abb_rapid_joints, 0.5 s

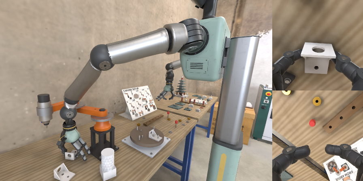R joints 83 66 -107 120 -71 -14 91, 393 -324 181, 0 0 -100, 63 78 0, 22, tips 0 -21 129, 23 101 130, 0 19 131, -23 102 129. L joints 70 50 -123 53 -43 15 -44, 509 541 21, 0 0 -100, 84 54 0, 41, tips 0 31 144, 23 -88 140, 0 -28 146, -23 -88 140. Torso joints 884. Base. Camera -128 801 496, 62 -76 -19, -77 -64 4
T_ROB_R: MoveAbsJ [83.1,65.8,-107.4,120.0,-70.6,-14.1,91.0], vmax, fine, tool0;
T_ROB_R: g_MoveTo 22.3;
T_ROB_R: Set_thumb [0.0,-20.8,129.1];
T_ROB_R: Set_index [23.0,101.3,130.4];
T_ROB_R: Set_middle [0.0,19.2,130.9];
T_ROB_R: Set_ring [-23.0,102.4,129.4];
T_ROB_L: MoveAbsJ [70.4,49.7,-122.5,52.8,-42.7,15.1,-43.5], vmax, fine, tool0;
T_ROB_L: g_MoveTo 41.3;
T_ROB_L: Set_thumb [0.0,30.6,144.3];
T_ROB_L: Set_index [23.0,-88.2,139.6];
T_ROB_L: Set_middle [0.0,-28.4,145.8];
T_ROB_L: Set_ring [-23.0,-87.9,139.9];
Set_torso [883.9];
Set_base [0.0,0.0,0.0];

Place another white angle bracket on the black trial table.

T_ROB_R: MoveAbsJ [83.0,65.9,-107.4,120.1,-70.5,-14.1,91.0], vmax, fine, tool0;
T_ROB_R: g_MoveTo 22.6;
T_ROB_R: Set_thumb [0.0,-20.9,129.0];
T_ROB_R: Set_index [23.0,102.8,129.0];
T_ROB_R: Set_middle [0.0,20.0,130.9];
T_ROB_R: Set_ring [-23.0,101.8,129.4];
T_ROB_L: MoveAbsJ [78.2,55.8,-121.8,63.0,-49.1,11.2,-43.4], vmax, fine, tool0;
T_ROB_L: g_MoveTo 26.8;
T_ROB_L: Set_thumb [0.0,4.5,135.3];
T_ROB_L: Set_index [23.0,-77.6,144.9];
T_ROB_L: Set_middle [0.0,9.6,129.9];
T_ROB_L: Set_ring [-23.0,-78.2,145.2];
Set_base [0.0,-0.1,0.0];
